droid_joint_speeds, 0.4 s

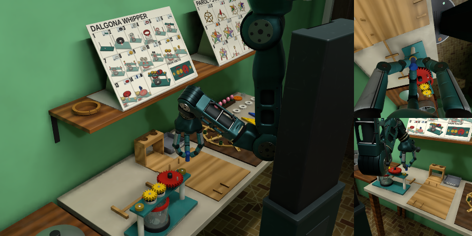R joints -32 -15 136 -37 -102 -126, 295 62 1005, -1 1 -100, -80 59 1, 16, tips 0 -15 152, 14 8 152, -15 9 152. Torso joints 832. Base. Camera -525 797 1698, 68 -57 -45, -64 -77 0

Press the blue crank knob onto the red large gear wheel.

[-0.51, -0.01, 0.10, -0.03, -0.12, 0.03, 1.00, 0.000, 0.000, 0.000, 0.000, 0.000, 0.000, 0.000, 0.000, 0.000, 0.000, 0.000, 0.000, 0.000]
